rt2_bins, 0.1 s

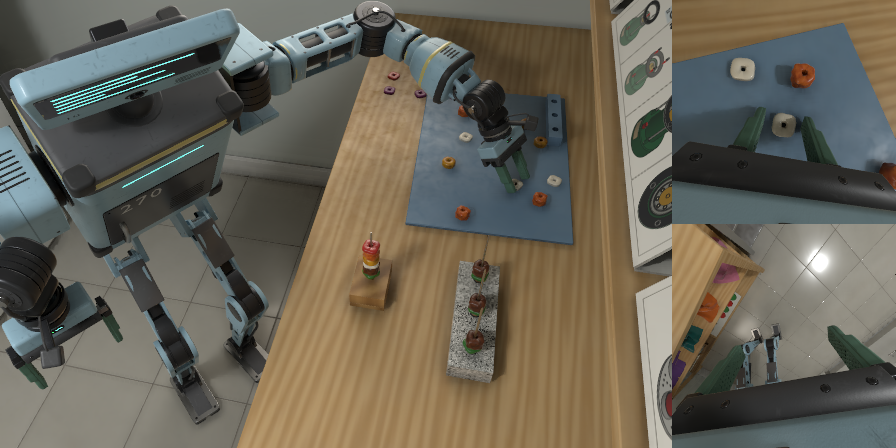R 431 -291 243, 0 0 -100, 0 -100 0, 110. L 499 670 25, 56 9 -82, 15 -99 0, 48. Base. Camera 1048 -246 1055, -53 38 -76, 62 78 -4

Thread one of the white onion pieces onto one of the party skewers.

0 128 128 128 128 128 128 0 128 128 128 128 128 128 202 128 128 128
